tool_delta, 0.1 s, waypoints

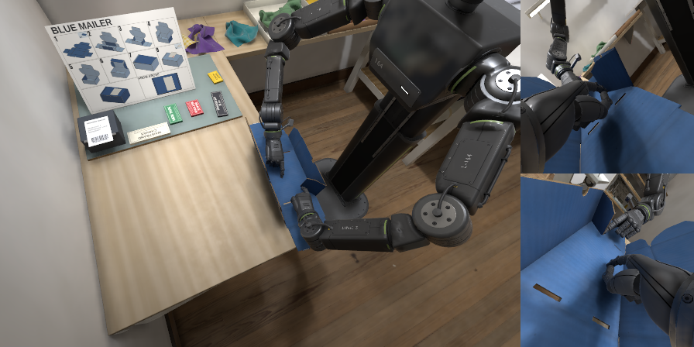R 132 813 489, -3 99 -11, 23 -10 -97, 0, tips 27 65 80, 24 93 102, 4 34 53, -9 32 50, -19 31 46. L 219 809 334, -2 95 31, 8 31 -95, 0, tips 28 -65 80, 24 -94 101, 5 -34 54, -8 -32 49, -18 -31 46. Base. Camera 1597, 8 87 48, 100 -9 0

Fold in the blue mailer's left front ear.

R501495510505499500500t500500500i498478505m500500501r500499501l500500501 L499530491504489469500t500500500i500500500m500500500r500500500l500500501 B500500500
